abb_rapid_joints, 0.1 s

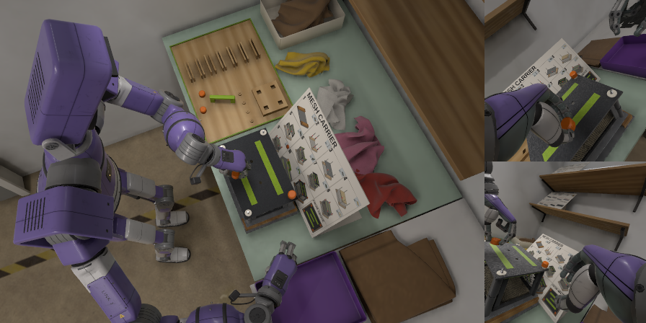R joints 43 52 -25 77 120 -58 -62, 516 -260 235, 14 53 -84, 60 63 50, 34, tips 15 23 124, 24 71 125, 6 71 125, -10 40 66. L joints 43 12 -50 123 0 -108 50, 403 -2 220, 0 1 -100, -100 2 0, 18, tips 15 -31 124, 24 -64 125, 7 -63 125, -10 -43 56. Torso joints 504. Base. Camera 454 -413 1414, -2 35 -94, 100 -8 -5
T_ROB_R: MoveAbsJ [42.9,52.2,-24.5,76.5,120.4,-58.4,-61.9], vmax, fine, tool0;
T_ROB_R: g_MoveTo 33.6;
T_ROB_R: Set_thumb [15.2,22.6,124.0];
T_ROB_R: Set_index [23.6,71.0,125.3];
T_ROB_R: Set_middle [6.1,71.4,125.3];
T_ROB_R: Set_ring [-10.1,40.3,65.9];
T_ROB_L: MoveAbsJ [43.0,11.7,-50.2,122.7,0.2,-107.7,50.1], vmax, fine, tool0;
T_ROB_L: g_MoveTo 17.9;
T_ROB_L: Set_thumb [15.2,-30.5,124.2];
T_ROB_L: Set_index [24.2,-63.7,125.5];
T_ROB_L: Set_middle [6.6,-63.2,124.9];
T_ROB_L: Set_ring [-10.0,-42.8,56.1];
Set_torso [503.7];
Set_base [0.0,0.0,0.0];

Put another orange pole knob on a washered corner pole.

T_ROB_R: MoveAbsJ [42.8,52.1,-24.5,76.4,120.5,-58.4,-62.0], vmax, fine, tool0;
T_ROB_R: g_MoveTo 33.7;
T_ROB_R: Set_thumb [15.3,21.7,124.2];
T_ROB_R: Set_index [23.7,70.7,125.3];
T_ROB_R: Set_middle [6.3,70.9,125.3];
T_ROB_R: Set_ring [-10.1,40.0,66.2];
T_ROB_L: MoveAbsJ [46.7,4.5,-54.1,113.5,-1.7,-105.5,52.3], vmax, fine, tool0;
T_ROB_L: g_MoveTo 2.9;
T_ROB_L: Set_thumb [16.1,-43.9,120.5];
T_ROB_L: Set_index [22.8,-56.5,123.4];
T_ROB_L: Set_middle [6.1,-57.2,122.6];
T_ROB_L: Set_ring [-10.0,-42.3,56.2];
Set_base [-0.2,0.0,0.0];
